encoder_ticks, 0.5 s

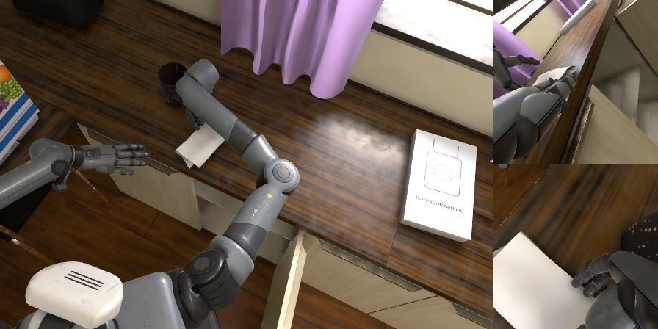R joints 55 65 -45 88 81 -93 -8, 582 -351 817, -44 -35 -83, 65 51 -56, 75, tips 16 2 123, 28 94 124, 6 93 124, -17 92 121. L joints 74 51 -76 102 112 -38 -46, 542 -45 775, 9 -21 -97, 9 98 -20, 28, tips 58 -103 74, 33 -142 96, 6 -153 101, -22 -144 97. Torso joints 491. Camera -48 -201 1883, 39 -19 -90, -33 -94 5
2671,2790,1534,3047,2975,985,1957,75,16,2,123,28,94,124,6,93,124,-17,92,121,2884,2624,1185,3211,3324,1612,1528,28,58,-103,74,33,-142,96,6,-153,101,-22,-144,97,491

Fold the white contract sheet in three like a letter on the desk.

2668,2814,1559,3155,2999,951,2045,73,16,2,124,28,91,124,6,92,124,-17,92,121,2884,2623,1185,3210,3324,1612,1528,28,58,-103,73,33,-142,96,6,-153,102,-22,-144,97,491
